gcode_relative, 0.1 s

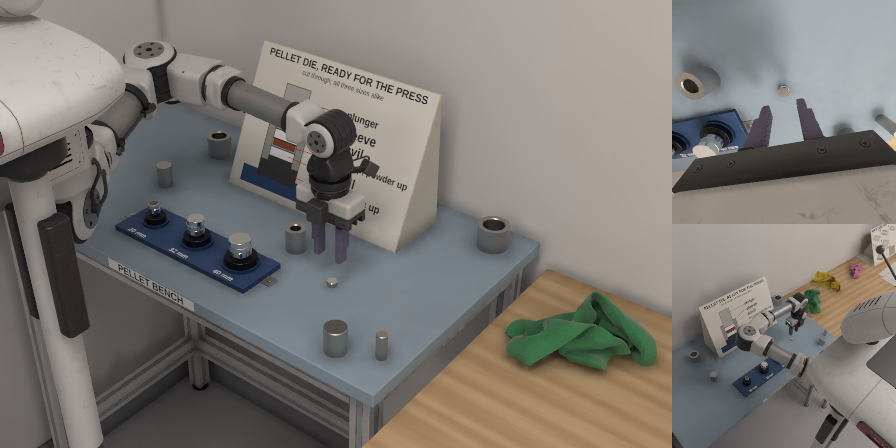R 610 -215 75, 1 1 -100, 1 -100 -1, 35. Base. Camera -449 -1058 992, 66 52 -54, 62 -79 0

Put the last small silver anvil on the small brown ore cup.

G91 G1 X1.4 Y-0.4 Z-19.1
